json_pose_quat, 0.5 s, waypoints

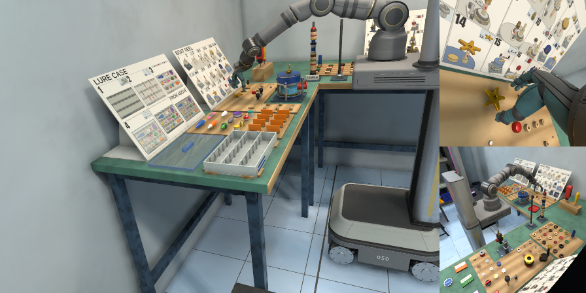R 672 67 852, 0 0 -100, 78 -62 0, 62, tips 12 2 104, 18 77 106, 4 77 105. Base. Camera 149 1429 1223, 40 -82 -42, -91 -39 -11
{"arm": {"position": [0.672, 0.067, 0.852], "rotation": [0.001, 0.901, 0.435, -0.002], "gripper": 0.062, "thumb": [0.012, 0.002, 0.104], "index": [0.018, 0.077, 0.106], "middle": [0.004, 0.077, 0.105]}, "base": [0.000, 0.000, 0.000]}

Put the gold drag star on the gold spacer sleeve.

{"arm": {"position": [0.674, 0.080, 0.839], "rotation": [0.001, 0.895, 0.446, 0.001], "thumb": [0.012, 0.001, 0.105]}}
